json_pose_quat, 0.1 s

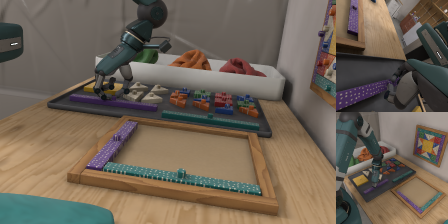R 382 157 808, 2 16 -99, -79 -60 -11, 2, tips 18 34 106, 18 57 108, 7 44 70. Base. Camera 586 -661 1033, -7 96 -28, 99 10 9
{"arm": {"position": [0.382, 0.157, 0.808], "rotation": [0.074, -0.894, 0.440, 0.026], "gripper": 0.002, "thumb": [0.018, 0.034, 0.106], "index": [0.018, 0.057, 0.108], "middle": [0.007, 0.044, 0.070]}, "base": [0.000, 0.000, 0.000]}

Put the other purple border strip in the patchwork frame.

{"arm": {"position": [0.382, 0.157, 0.812], "rotation": [0.075, -0.894, 0.441, 0.027], "gripper": 0.000, "thumb": [0.018, 0.036, 0.105], "index": [0.019, 0.055, 0.107], "middle": [0.007, 0.044, 0.067]}}
